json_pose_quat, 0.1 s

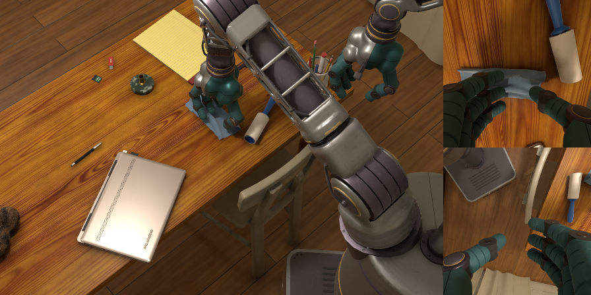R 498 138 276, 1 3 -100, 45 89 3, 46, tips 0 -38 232, 37 35 235, 0 36 234, -37 35 234. L 534 542 53, 0 0 -100, -72 -70 0, 49, tips 0 40 231, 37 -39 234, 0 -37 234, -37 -38 234. Camera -635 497 1679, 54 2 -84, 6 -100 2
{"right": {"position": [0.498, 0.138, 0.276], "rotation": [0.004, 0.234, 0.972, 0.015], "gripper": 0.046, "thumb": [0.000, -0.038, 0.232], "index": [0.037, 0.035, 0.235], "middle": [0.000, 0.036, 0.234], "ring": [-0.037, 0.035, 0.234]}, "left": {"position": [0.534, 0.542, 0.053], "rotation": [0.000, -0.921, 0.389, -0.002], "gripper": 0.049, "thumb": [0.000, 0.040, 0.231], "index": [0.037, -0.039, 0.234], "middle": [0.000, -0.037, 0.234], "ring": [-0.037, -0.038, 0.234]}}

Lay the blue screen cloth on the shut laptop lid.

{"right": {"position": [0.498, 0.137, 0.276], "gripper": 0.045}, "left": {"position": [0.532, 0.541, 0.038], "rotation": [0.003, -0.921, 0.389, -0.003], "thumb": [0.000, 0.040, 0.232], "index": [0.037, -0.037, 0.234], "middle": [0.000, -0.038, 0.234], "ring": [-0.037, -0.038, 0.235]}}
